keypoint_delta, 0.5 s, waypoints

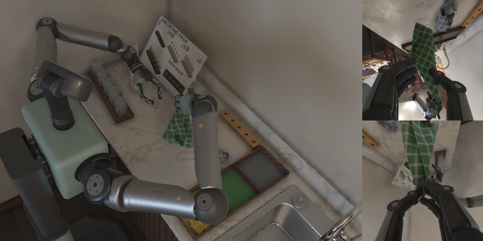R 84 1000 938, -26 67 69, -93 0 -36, 0, tips 0 -8 145, 23 -1 145, 0 10 149, -23 -1 145. L -30 1153 1092, 55 50 -67, 83 -34 43, 24, tips 0 21 145, 23 -20 147, 0 -20 146, -23 -20 147. Base. Camera 2320, 6 76 64, 100 -8 0

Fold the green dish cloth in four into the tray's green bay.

R508473498490513486492512483t500509496i500500500m500489496r500500500 L509557491502474486495454471t500499499i500500500m500500500r500499500 B500500500
